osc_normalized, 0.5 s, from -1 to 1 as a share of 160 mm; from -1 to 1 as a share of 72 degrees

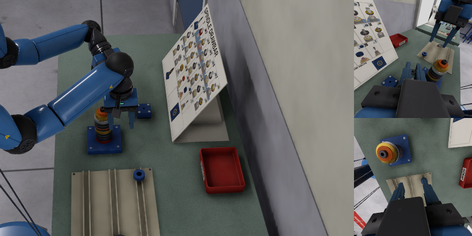R 502 74 1032, 1 0 -100, 100 1 1, 49. L 518 259 1019, 43 -83 -34, -89 -46 0, 14. Base. Camera 451 -1014 2175, 14 69 -71, 99 -13 6

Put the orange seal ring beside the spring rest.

[-0.246, 0.418, 0.072, 0.000, 0.000, 0.000, -0.04, 0.000, 0.000, 0.000, 0.000, 0.000, 0.000, 0.99, 0.000, 0.000, 0.000]
